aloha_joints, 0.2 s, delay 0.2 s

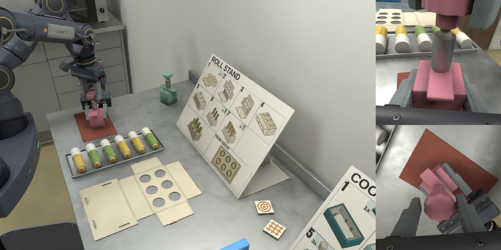R joints -50 46 -3 82 -13 67 1, 389 127 1017, 0 -1 -100, -80 60 -1, 47. L joints 30 45 6 112 50 64 25, 388 117 922, -1 -97 -26, -100 0 0, 51. Torso joints 529. Base. Camera 537 -944 1610, 15 80 -58, 98 -19 -1
[0.525, 0.790, 0.101, 1.949, 0.871, 1.121, 0.441, 0.46, -0.871, 0.810, -0.049, 1.435, -0.225, 1.173, 0.025, 0.43, 0.529, 0.000, 0.000, 0.000]

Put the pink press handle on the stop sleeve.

[0.525, 0.791, 0.101, 1.949, 0.871, 1.121, 0.441, 0.37, -0.745, 0.814, 0.153, 1.439, -0.373, 1.195, -0.709, 0.43, 0.529, 0.000, 0.000, 0.000]
